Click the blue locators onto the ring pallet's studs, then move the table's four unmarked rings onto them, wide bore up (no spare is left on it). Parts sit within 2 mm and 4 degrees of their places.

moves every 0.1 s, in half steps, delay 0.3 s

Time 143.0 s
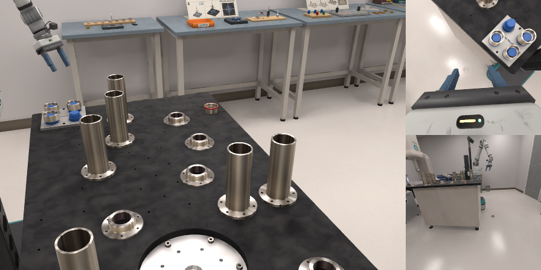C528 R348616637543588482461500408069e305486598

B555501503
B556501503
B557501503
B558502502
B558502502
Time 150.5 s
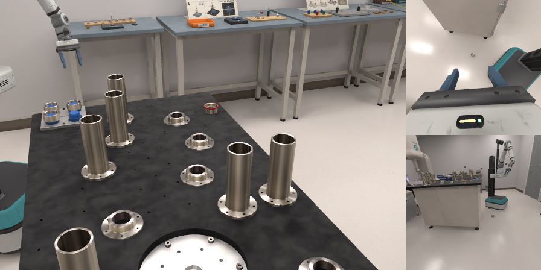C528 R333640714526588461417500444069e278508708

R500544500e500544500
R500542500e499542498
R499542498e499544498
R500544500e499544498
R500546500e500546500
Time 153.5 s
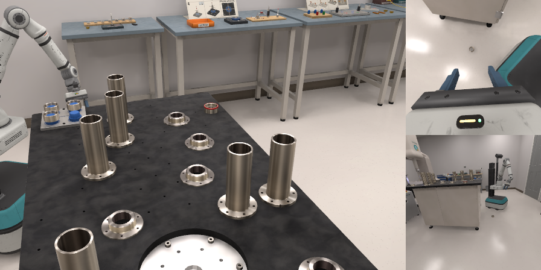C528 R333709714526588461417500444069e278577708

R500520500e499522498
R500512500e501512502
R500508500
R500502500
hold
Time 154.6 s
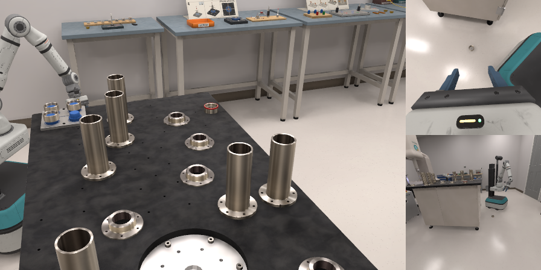C528 R334717714526588461416500445069e278587708

R535596454511530504500
R535596454511530504500
R535596454511532501500
R535596454511532501500
R536596456511530501500
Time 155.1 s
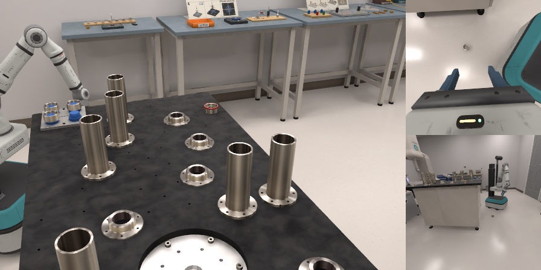C528 R341739703513592464406500466069e298601707

R535598457511530501500
R535598457512532498500
R535598457512532498500
R536598458512532498500
R534598460512532498500
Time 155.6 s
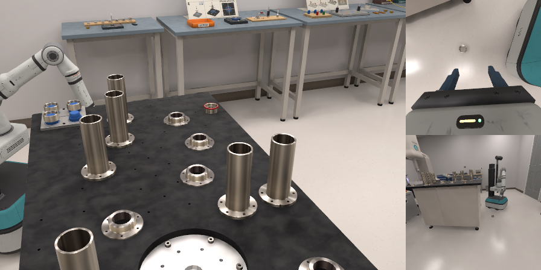C528 R351764691501596471400499494069e318621700

R534600460513532497500
R533602461512532496500
R532602464511532494500
R531602465511532494500
R531604468512534493500
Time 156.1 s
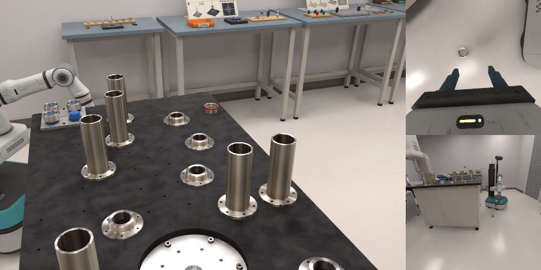C528 R359789681495598482403499523069e330645688

R527604470512534493500
R526602474509532492500
R519592479509530492500
R514578486508526494500
R511556491506518495500
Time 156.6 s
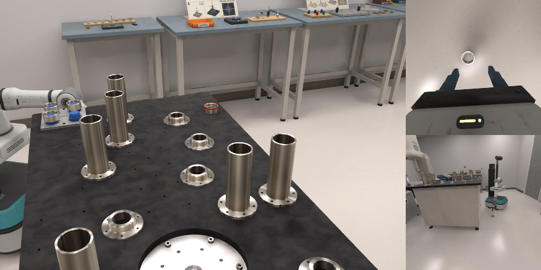C528 R367816672495600493414500550069e334672676

R506540498503512495500
R502522499502508496500
R502510499
hold
hold
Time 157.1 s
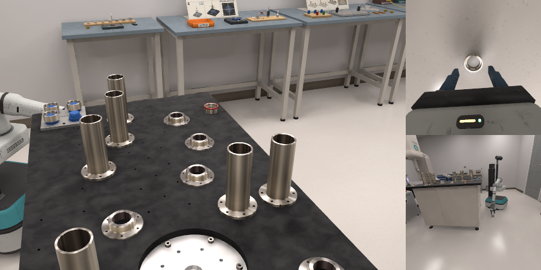C528 R371834669499600500425499566069e332691671

hold
R498518501
R497536500
R497548500
R500548500
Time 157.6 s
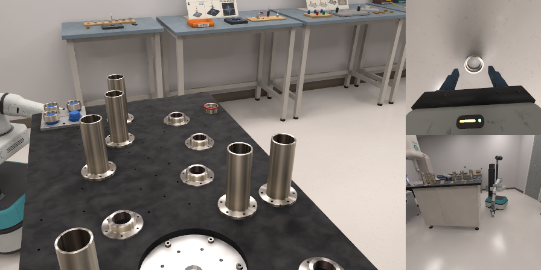C528 R371835668500600500426500568069e332692671

R498542501
R498530501500500500460
R500516500500500500460
R502508499500500500460
R502504499500500500460
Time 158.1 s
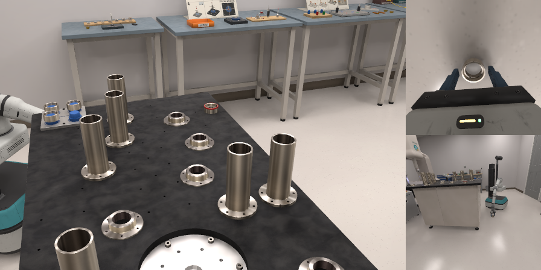C528 R370847668500600500426500568069e329704671

R500502500500500500460
R500502500500500500490
R500502500500500500490
R500502500500500500490
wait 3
R500500500
R500494500
R500486500e500484500
R500474500e500474500
R500466500e497466500
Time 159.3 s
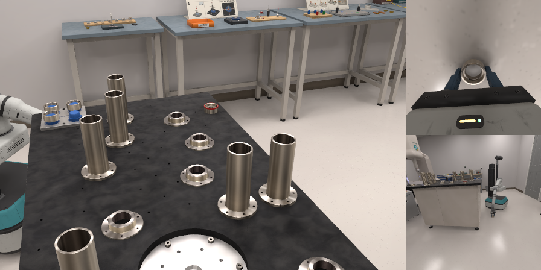C528 R371848668500600500426500568056e328707671

R500460500e500458500
R500452500e504450499
R500450500e506446501
R500454500e503452500
R500458500e500458500
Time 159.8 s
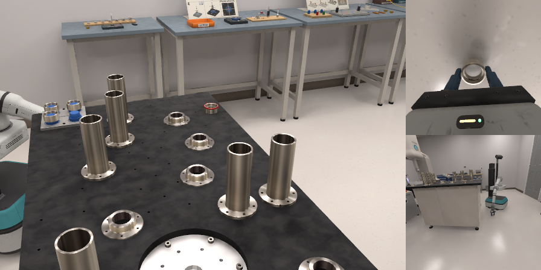C528 R370842668499600500426500568056e328701671

R500456500e500456500
R500458500e500458500
R500462500e500462500
R500464500e500464500
R502460499e500460500
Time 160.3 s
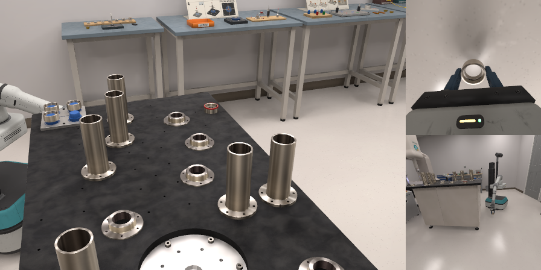C528 R370830668499600500426500568056e329689671

R502458499e500458500
R500458500e500458500
R500460500e500460500
R500462500e498462501
R500458500e500458500
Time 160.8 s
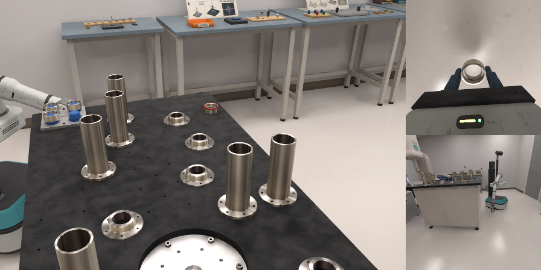C528 R371820668500600500426500568056e329679671

R500456500e500456500
R501456502e500456500
R500458500e500458500
R500458500e500458500
R500458500e500456500
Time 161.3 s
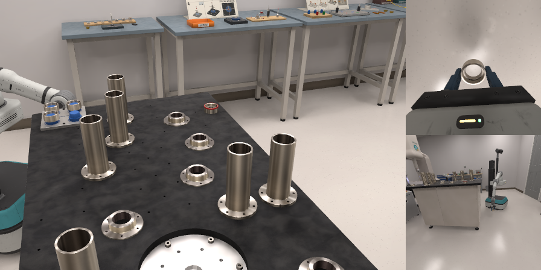C528 R371810668500600500426500568056e329668671

R500462500e500462500
R500462500e500462500
R500460500e500460500
R500458500e500458500
R500458500e500456500
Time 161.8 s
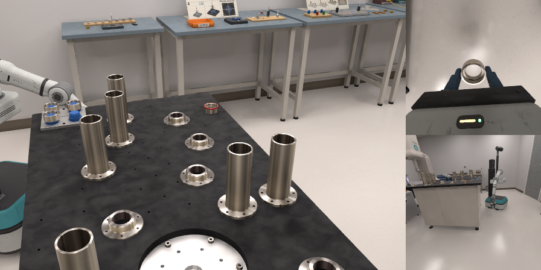C528 R370800668500600500426500568056e329658671

R500460500e500458500
R500462500e500460500
R500464500e500462500
R500466500e498466501
R500462500e500462500
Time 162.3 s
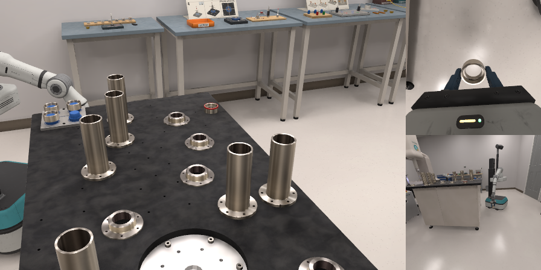C528 R370790668500600500426500568056e329648671

R500462500e500462500
R500462500e500462500
R500462500e500462500
R500462500e500462500
R500462500e500462500
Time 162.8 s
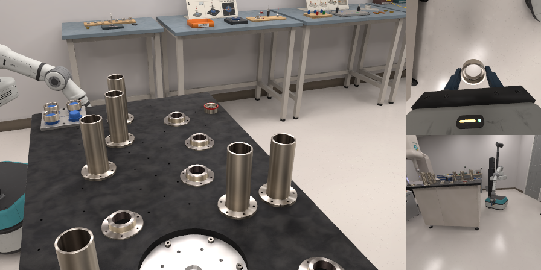C528 R371780668500600500426500568056e329639671

R500464500e497464500
R500468500e496472501
R500478500e494480499
R500488500e497490500
hold
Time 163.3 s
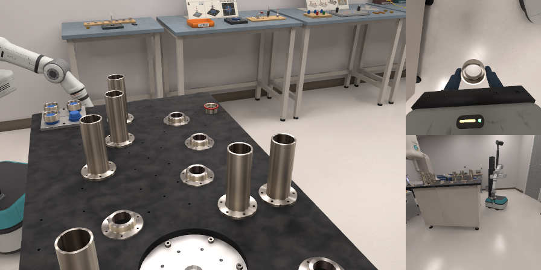C528 R370771668500600500426500568056e328630671

R500496500
hold
hold
hold
R500472497499494498500
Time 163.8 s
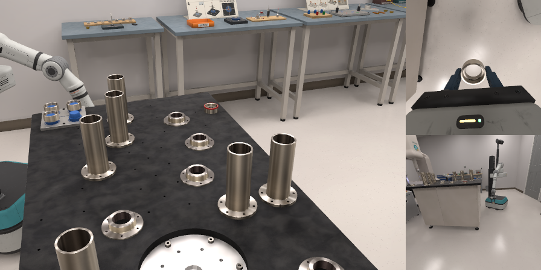C528 R370769668499600500426500568056e328628671

R501442492499486498500
R503412487500478500500
R500400484501474502500
R502388483500470500500
R499384483500470500500
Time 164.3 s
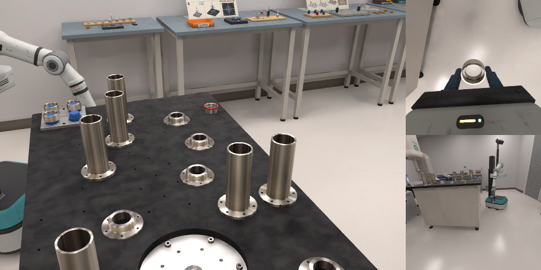C528 R371761667501600499422501563056e330621671

R499382483501470502500
R501384482500470503500
R501384482498470501500
R501384482500470500500
R499384480501468502500
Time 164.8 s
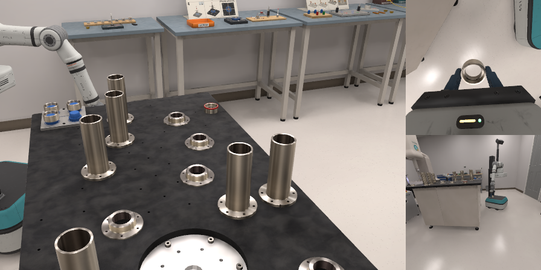C528 R370733663501600500409501541056e334592667

R499384480501468502500
R499384480500470500500
R498384478500470500500
R498386478498470501500
R497386477498470501500
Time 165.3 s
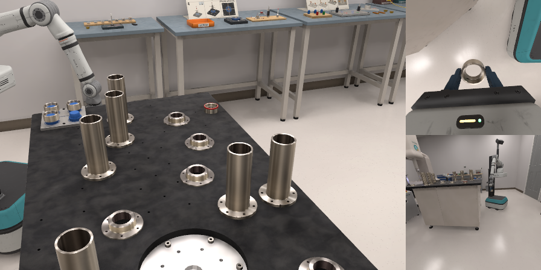C528 R370704658501600500401501514056e330565664

R498386476500470500500
R497386474501470502500
R496386473501470502500
R495388471500470500500
R494388467500470500500
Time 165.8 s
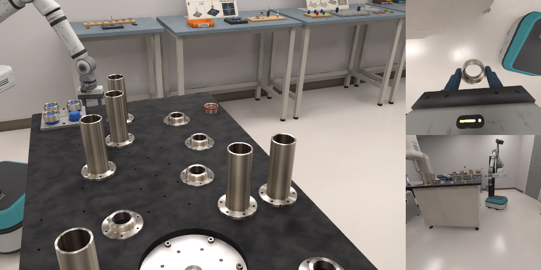C528 R370675652501600500401501487056e319541662

R492390465498470501500
R490392459498470501500
R490398449500470500500
R491406435500470500500
R495416424500470500500
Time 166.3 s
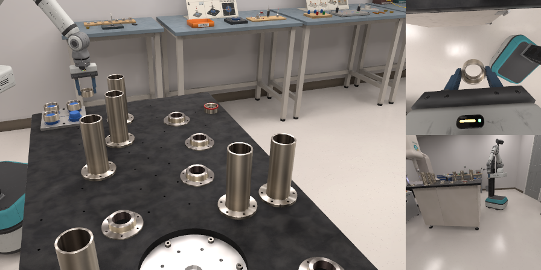C528 R368646644501600500408500462056e305523660

R501430412500470500500
R505446401500470500500
R510468392500470500500
R514484386498470501500
R518500385498470501500
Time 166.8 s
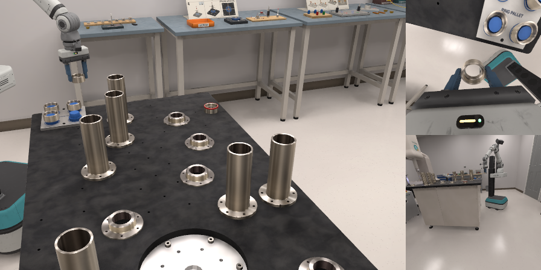C528 R366625625501600500421501438056e294515654

R519508387500472500500
R519520390499480498500
R518526395499488498500
R515536411
R512540432
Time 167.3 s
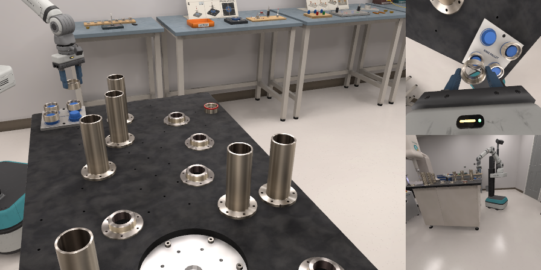C528 R370623597500600501440501420056e298523640

R507540461
R505530481
R503518495
R502508499
hold
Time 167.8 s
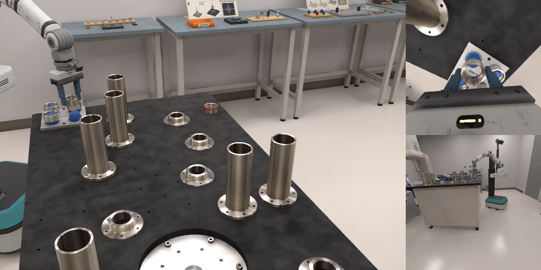C528 R374633579501600500443501418056e303537628

R498500501
hold
hold
R503510500
R504520502
R504528502
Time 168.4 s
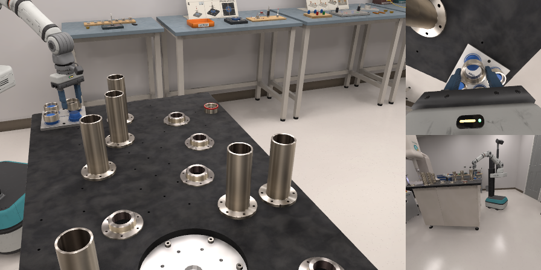C528 R374635578501600500442500418056e304539627

R501528502
R500526500
R500524500
R500518500
R500514500
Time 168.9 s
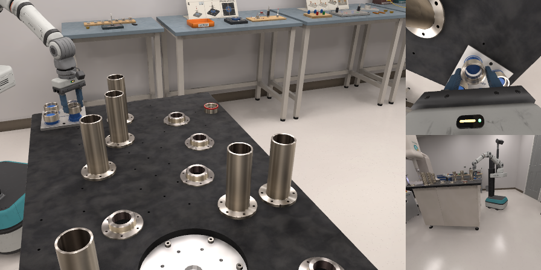C528 R374640578501600500442500418056e305541627

R500508500
R501506502500500500514
hold
R500504500
hold
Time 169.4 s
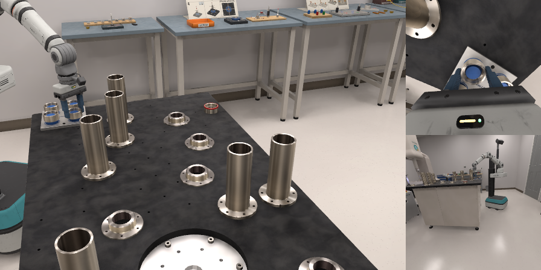C528 R374644578501600500442500418056e306544626

hold
hold
R500478500
R498454501
R494428499
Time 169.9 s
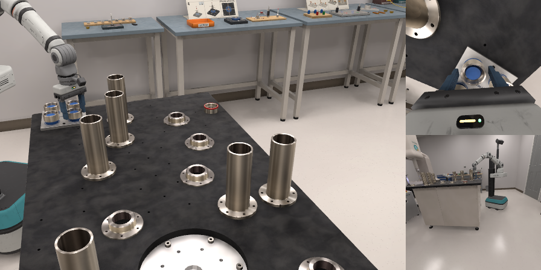C528 R374645578501600500442500418070e306544626

R487418497
R481412495
R475414497
R476426509
R481444518
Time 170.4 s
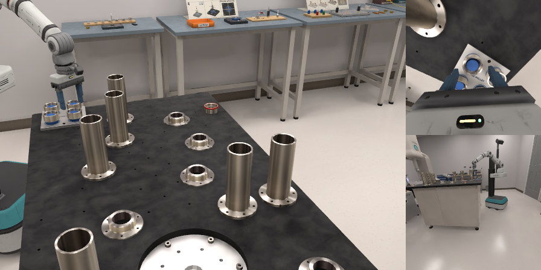C528 R373633578501600500442500418070e303538628

R488474523
R494498521
R497508513
hold
hold
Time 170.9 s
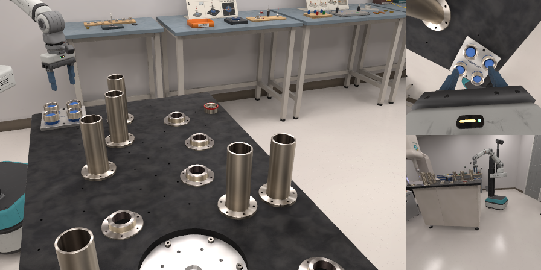C528 R368616581501600500442500418070e296527632

hold
hold
hold
hold
hold
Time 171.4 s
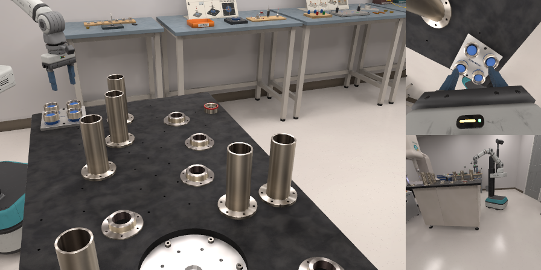C528 R368617582501600500442500418070e296527632

hold
hold
hold
hold
hold
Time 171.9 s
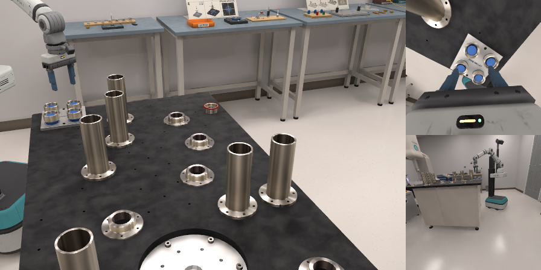C528 R368618582501600500442500418070e296527632

done
